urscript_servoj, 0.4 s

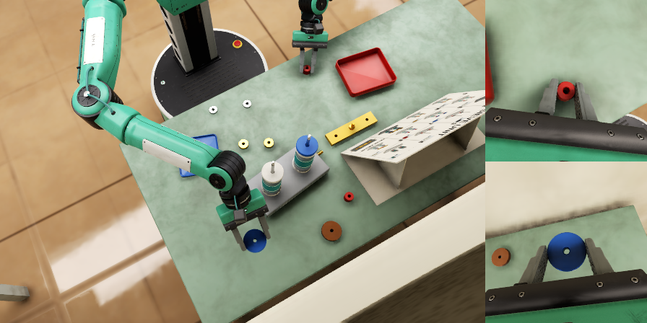R joints 88 31 -84 64 -122 61 -136, 888 -269 176, 67 -6 -74, -9 -100 0, 56. L joints 70 67 -100 138 -151 48 -124, 466 190 20, 55 -39 -74, -57 -82 0, 25. Torso joints 505. Base. Camera 1042 -342 1155, -33 15 -93, 51 86 -5
servoj([1.5282, 0.5390, -1.4626, 1.1117, -2.1338, 1.0650, -2.3651]) # right
rq_move(125) # right
servoj([1.2300, 1.1704, -1.7380, 2.4023, -2.6282, 0.8393, -2.1667]) # left
rq_move(198) # left
set_torso([0.505])
set_base([0.000, 0.000, 0.0000])

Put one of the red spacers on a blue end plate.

servoj([1.6034, 0.6279, -1.4406, 1.3209, -2.0960, 1.1811, -2.3392]) # right
rq_move(148) # right
servoj([1.2301, 1.1699, -1.7379, 2.4023, -2.6283, 0.8402, -2.1663]) # left
rq_move(254) # left
set_base([0.000, 0.000, 0.0001])
